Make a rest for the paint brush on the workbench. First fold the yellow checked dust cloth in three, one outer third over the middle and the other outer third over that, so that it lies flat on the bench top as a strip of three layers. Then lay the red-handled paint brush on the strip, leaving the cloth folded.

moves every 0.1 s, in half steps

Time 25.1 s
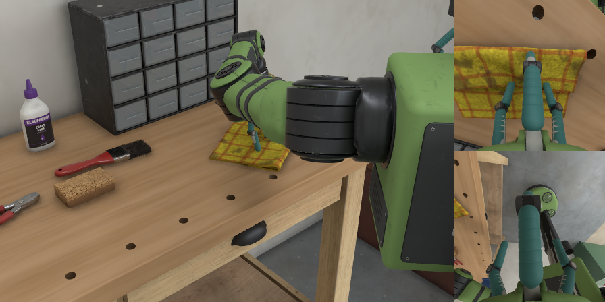C530 R605600491500600500600500491102e669555465 L521662544524597491515487402065e503602480

L506502499500500500507
L506502499
L506502499
L504500499
L500486500500500500495
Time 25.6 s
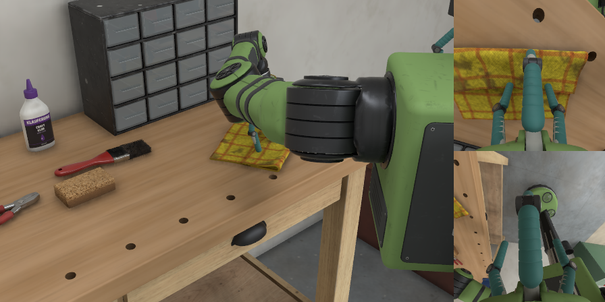C530 R605600491500600500600500491102e669555465 L522663544524597491515487402071e503602479

L496462499
L471452502502500502490
L438458503505500507500e465474493
L403476504507500514488e458476487
L383492504509500516500
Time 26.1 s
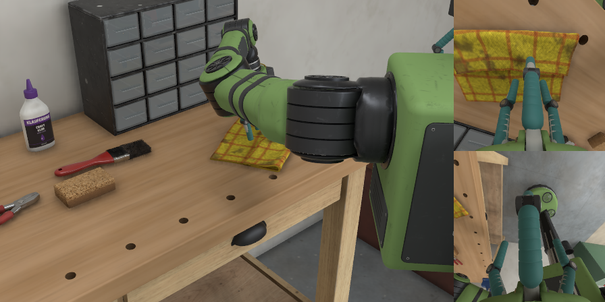C530 R605600491500600500600501491102e669555465 L513656544520598494515490402046e498599479

L376498504510500519490
L381504503508500518500
L395502504509500516495
L413502504507500514500
L436500503
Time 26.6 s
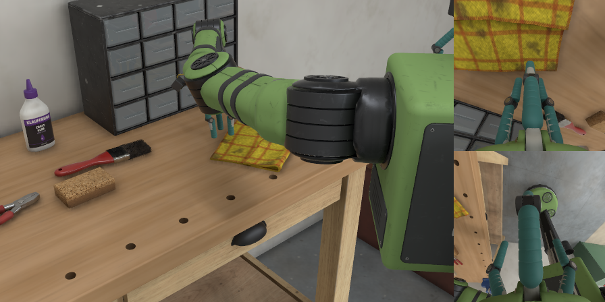C530 R605600491500600500600500491102e669556465 L491656545509600499516498401032e492597476

L463500500503500507500
hold
hold
hold
hold
L500522500500496500500
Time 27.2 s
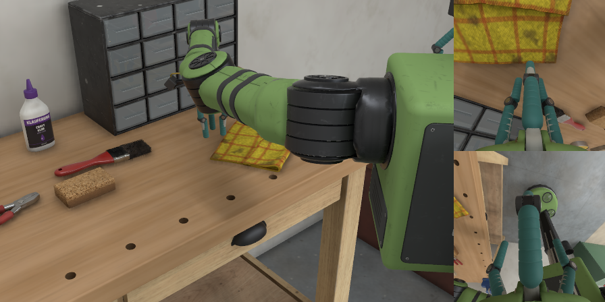C530 R605600491500600500600500491102e669556465 L488656546507600500516499401032e491596476

L502544498502494500500
L502558498502494500500
L502554500504496501500
L502538500
L500520500502498500497
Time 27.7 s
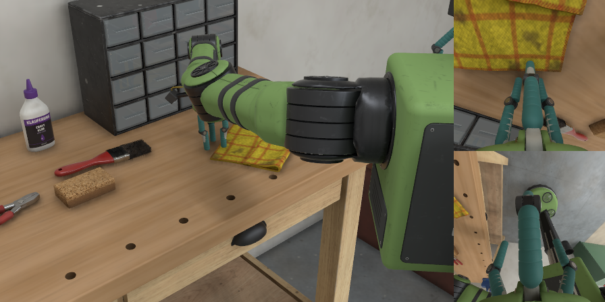C530 R605600491500600500600500491102e669556465 L488665545507600502519501402032e492600475

L502508498
L504506499500500500491
L504506499
L504504499498500502494
L507504497495500503500
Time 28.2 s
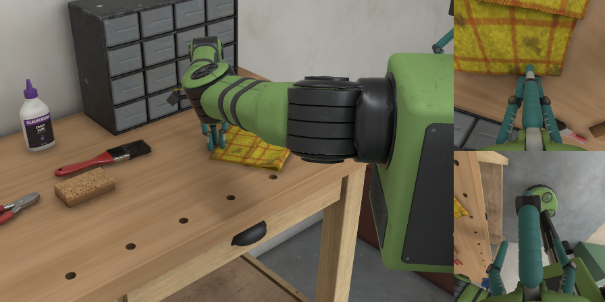C530 R605600491500600500600501491102e669556465 L489665545507600502519501402019e492601475

L507504497494500509494
L509502498497500522500
L509502498505500534497
L509502496510500539500
L507500495513500537500
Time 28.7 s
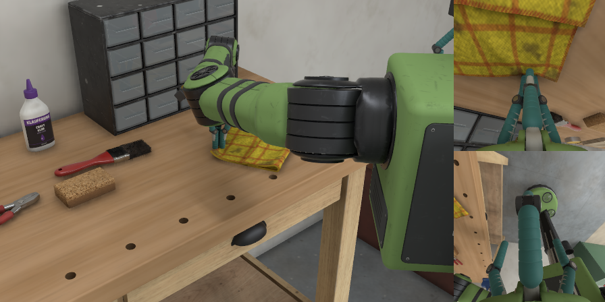C530 R605600491500600500600500491102e669556465 L491665545495600502519503402005e491602474

L505502497511500533500e482502488
L505502497509500533500
L504502499511498535500
L504502499512500539500
L502502498511500537500
